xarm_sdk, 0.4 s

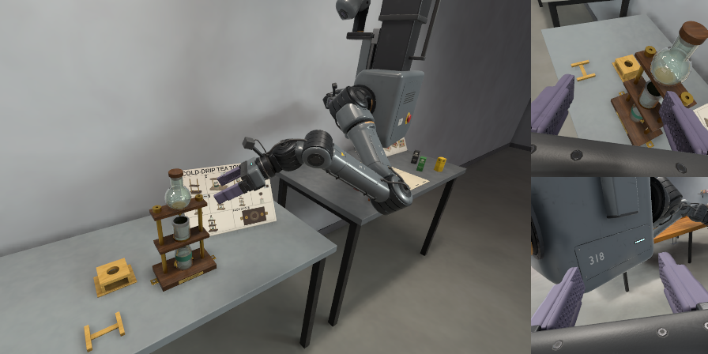R 227 -136 530, -71 70 10, 70 71 4, 81. L 159 719 400, 62 61 -50, 70 -71 0, 93. Base. Camera -353 1162 757, 57 -70 -42, -76 -65 5
right.set_servo_cartesian([227.2, -135.9, 529.6, 20.3, -83.9, -64.8])
right.set_gripper_position(733)
left.set_servo_cartesian([158.7, 718.9, 400.5, -179.9, -59.9, 44.6])
left.set_gripper_position(842)
base.move(0.0, 0.0, 0.0)

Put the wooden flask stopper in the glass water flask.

finish()
